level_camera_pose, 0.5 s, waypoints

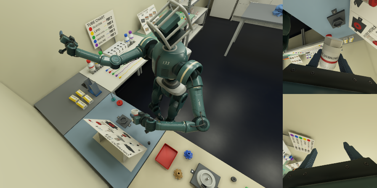R -616 490 995, -45 -4 89, -48 -83 -28, 86. L -120 863 494, -54 51 67, -84 -37 -39, 51. Base. Camera 1060, -7 78 62, 100 8 0
R346622499455496589452417472086 L470716374446551567416463461051 B500500500

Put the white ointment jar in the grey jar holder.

R341620467459420544478461410086 L449721382419517557441488420041
